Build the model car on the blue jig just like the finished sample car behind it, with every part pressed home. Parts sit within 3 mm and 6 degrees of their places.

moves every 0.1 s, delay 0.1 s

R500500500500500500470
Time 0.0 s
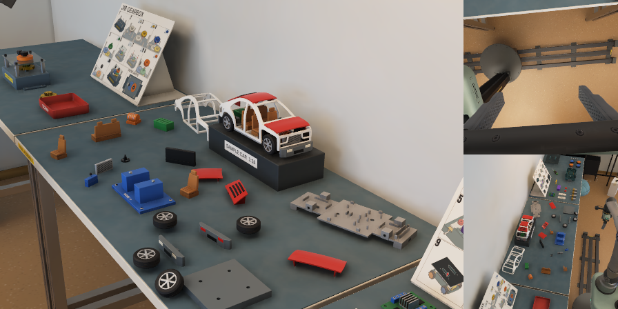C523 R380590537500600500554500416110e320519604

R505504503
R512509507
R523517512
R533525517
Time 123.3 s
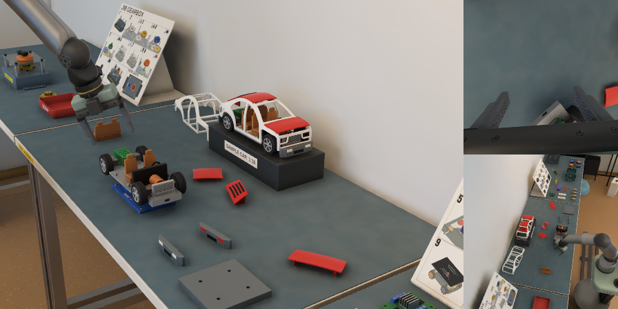C523 R427651624532594508595468502094e343534625

R491502532495489505500
R487503542494486508500e488517526
R485504549494483509500e490519527
R484504551494482509500e494518523
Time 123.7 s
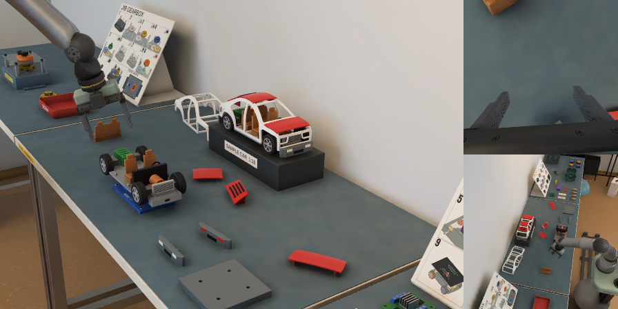C523 R423652639521598505595478522094e338540635

R485503550495482510500e498516519
R486503548496483510500e502516516
R488503540497486508500e504513512
R490502532498489506500e504510509
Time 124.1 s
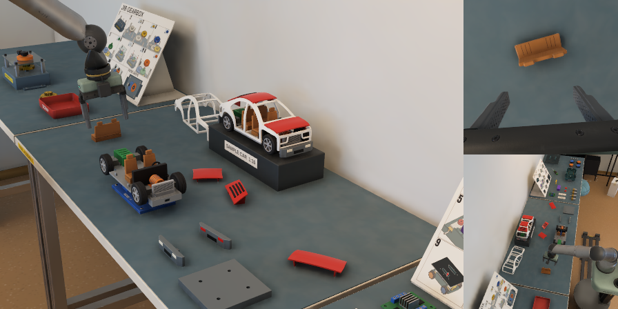C523 R417653659508600502589492546094e338546641

R493501523499492505500e504507506
R496501515500494503500e503505504
R498501507
hold
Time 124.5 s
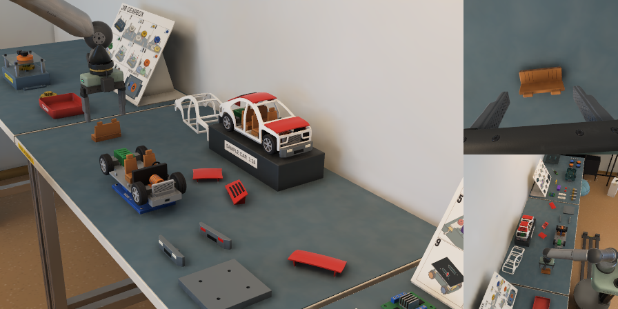C523 R414654670500600500582500558094e339550645

hold
hold
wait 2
R500499501
hold
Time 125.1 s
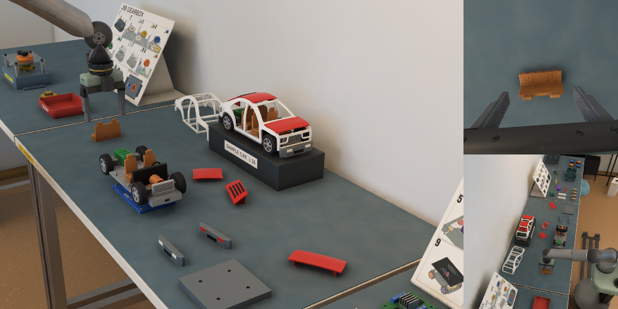C523 R413654670500600500582500558094e339550645

hold
hold
R500508500
R500516500
R500518500
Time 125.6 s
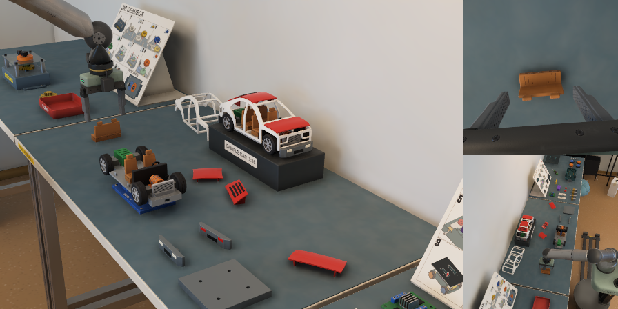C523 R413656670500600500582500558094e340551646

R500515500
R500514499
R500513499
R500512500e503507506
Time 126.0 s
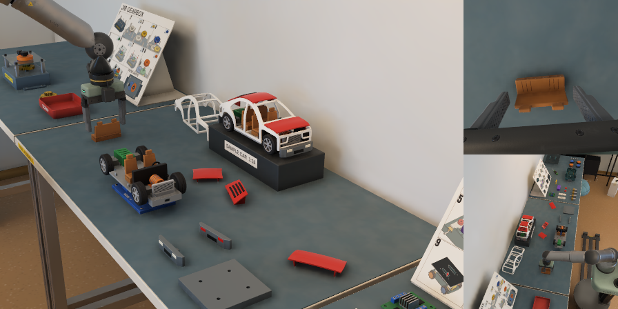C523 R413663670500600500582500558094e342554648

R500511500e502508506
R500508500
R500505500
hold
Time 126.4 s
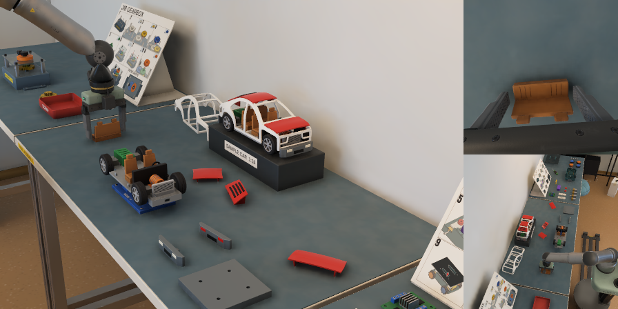C523 R413667670500600500582500558094e342556649

hold
R500500500500500501460
R500500500500500501460
R500500500500500500460
